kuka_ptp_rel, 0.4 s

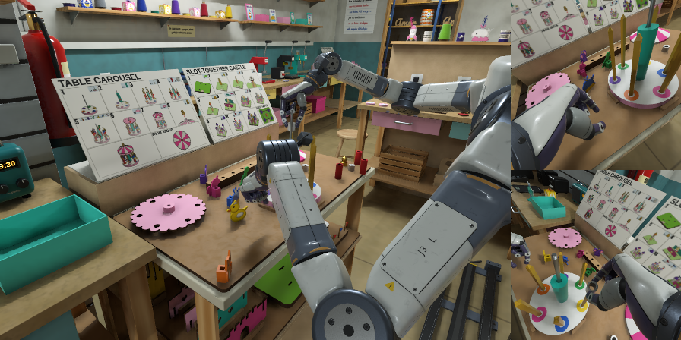R joints 75 35 -59 90 82 -70 26, 612 -71 228, -18 32 -93, 87 50 0, 9, tips 15 28 124, 16 60 125, 7 45 63, -11 43 56, -22 42 51. L joints 20 43 -18 120 54 -75 34, 504 188 88, -6 -36 -93, -98 18 0, 11, tips 15 -28 125, 15 -65 126, 6 -43 74, -10 -40 66, -22 -39 59. Torso joints 655. Base. Camera 106 754 471, 57 -72 -39, -78 -62 0

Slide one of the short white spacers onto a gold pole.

R: PTP_REL {A1 -0.96, A2 0.06, A3 -0.19, A4 0.09, A5 -0.54, A6 0.80, A7 -0.27}
R: GRIP(0.0)
L: GRIP(10.6)
